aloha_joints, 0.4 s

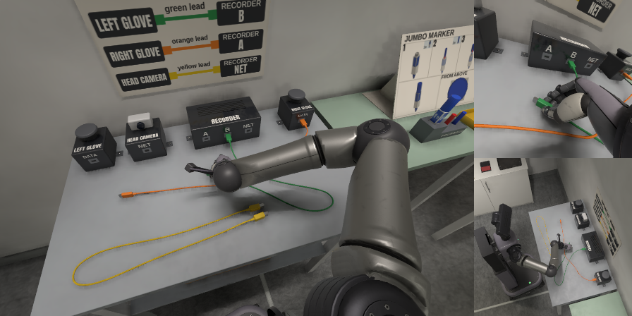R joints 101 55 57 121 33 66 -39, 517 -149 16, 32 32 -89, 71 -71 0, 4, tips 13 31 104, 20 48 105, 5 48 105, -8 34 52. Torso joints 681. Base. Head -26 50. Camera 120 -36 570, 58 -29 -76, -44 -90 0
[1.758, 0.960, 0.987, 2.112, 0.578, 1.153, -0.677, 0.05, 0.013, 0.031, 0.104, 0.020, 0.048, 0.105, 0.005, 0.048, 0.105, -0.008, 0.034, 0.052, 0.681, 0.000, 0.000, 0.000, -0.459, 0.867]

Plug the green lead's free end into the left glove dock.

[1.823, 0.978, 1.006, 2.139, 0.653, 1.175, -0.726, 0.00, 0.014, 0.048, 0.098, 0.018, 0.037, 0.101, 0.005, 0.038, 0.101, -0.008, 0.034, 0.049, 0.681, 0.000, 0.000, 0.000, -0.458, 0.867]
